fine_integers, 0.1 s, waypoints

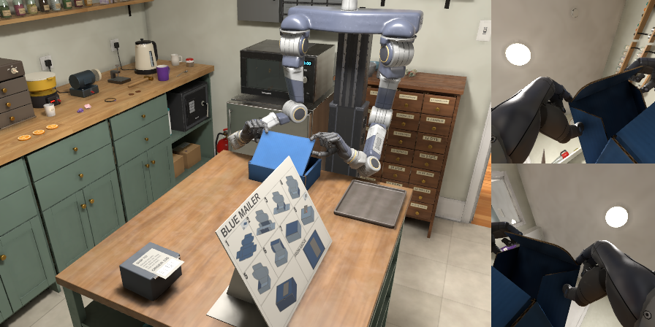R 407 -193 1032, 69 72 -4, -19 24 95, 17, tips 14 25 123, 15 70 125, 7 44 69, -10 41 61, -21 40 55. L 410 12 1032, 68 -74 -4, 20 24 -95, 21, tips 13 -22 124, 15 -73 125, 7 -44 70, -9 -40 62, -22 -40 56. Base. Camera 1801 470 1685, -79 -42 -45, -47 88 -2
40729,-19325,103166,4188,18197,15421,1709,1420,2465,12346,1480,6977,12527,656,4372,6853,-968,4089,6099,-2145,4019,5529,40988,1165,103176,-4013,18268,-15508,2141,1339,-2200,12387,1486,-7309,12532,657,-4374,7020,-949,-4045,6226,-2156,-3970,5618,0,0,0

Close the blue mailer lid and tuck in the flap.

40835,-19222,103149,4248,18303,15409,1810,1457,2292,12357,1503,6903,12519,656,4372,7153,-1007,4123,6281,-2145,3919,5729,41000,1030,103105,-4109,18389,-15558,2063,1452,-2149,12387,1509,-7232,12522,658,-4354,7147,-955,-4033,6266,-2056,-3970,5818,2,50,2
